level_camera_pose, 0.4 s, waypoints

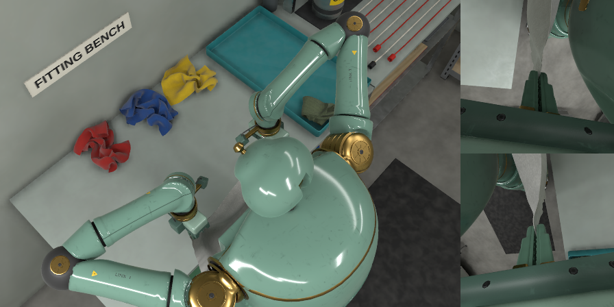R 123 1209 684, 12 98 -12, -71 17 68, 2. L -90 1214 448, 12 99 -11, 72 -16 -68, 2. Base. Camera 2330, 1 87 49, 100 -1 0
R531802421512598488429517568002 L478804362512599489572484432002 B500500500

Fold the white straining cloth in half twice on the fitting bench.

R533818419516598486429521567000 L478818361513598488571482432000
